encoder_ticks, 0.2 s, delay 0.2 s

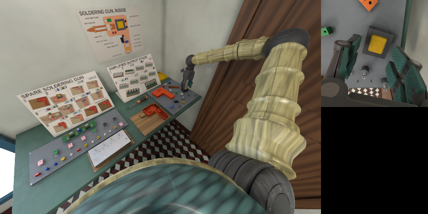R joints 131 58 23 88 -66 -62 -166, 738 -606 870, 0 0 -100, -5 -100 0, 55. Torso joints 606. Base. Head -27 47. Camera 122 -37 1454, 61 -30 -73, -45 -89 0
3534,2709,2308,3046,1298,1340,162,55,606,0,0,2048,1746,2582

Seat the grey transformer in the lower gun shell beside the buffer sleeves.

3510,2698,2318,3025,1309,1348,146,55,605,0,0,2048,1748,2581
